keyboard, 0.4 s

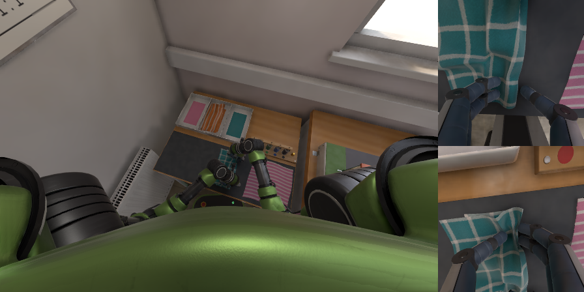R 104 861 304, 3 100 -1, 94 -3 -34, 16, tips 0 -15 144, 12 19 146, -12 18 146. L 61 860 148, 1 100 0, 94 -1 -34, 32, tips 0 24 144, 12 -25 146, -12 -25 146. Base. Head -3 66. Camera 877, 0 91 41, 100 0 0

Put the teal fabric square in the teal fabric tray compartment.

R> d2 r1 z11 thumb 0 -2 0 L> d3 f1 s2 x6 thumb 0 -2 1 index 0 2 0 middle 0 1 0
